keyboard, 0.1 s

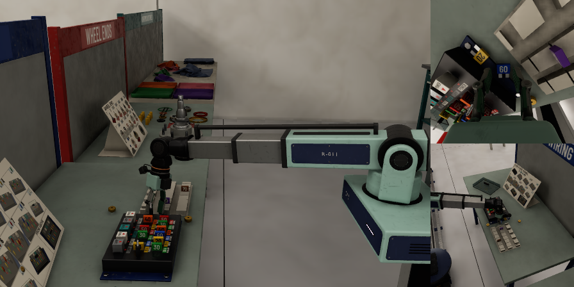R -197 691 1296, -14 98 -14, 66 19 73, 43. Base. Camera 1578, 1 32 95, 100 -2 0

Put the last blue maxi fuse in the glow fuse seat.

> f2
